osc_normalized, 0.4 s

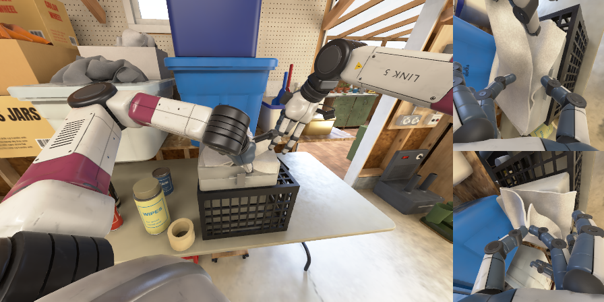R 609 216 1247, 27 52 -81, -78 -38 -50, 0, tips 0 -10 145, 23 78 145, 0 7 148, -23 77 145. L 501 267 1180, 75 23 -62, -41 -58 -71, 42, tips 0 31 145, 23 -102 129, 0 -29 147, -23 -99 132. Head 38 28. Camera 125 56 1420, 69 55 -47, 62 -79 0

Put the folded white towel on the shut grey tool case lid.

[0.000, 0.000, 0.000, -0.064, -0.114, 0.155, 1.00, 0.000, 0.000, 0.000, 0.000, 0.000, 0.000, 0.000, 0.000, 0.000, 0.000, 0.000, 0.000, 0.132, 0.053, -0.043, -0.084, 0.063, 0.002, 0.34, 0.000, 0.000, 0.000, 0.000, 0.000, 0.000, 0.000, 0.000, 0.000, 0.000, 0.000, 0.000, 0.000, 0.000]
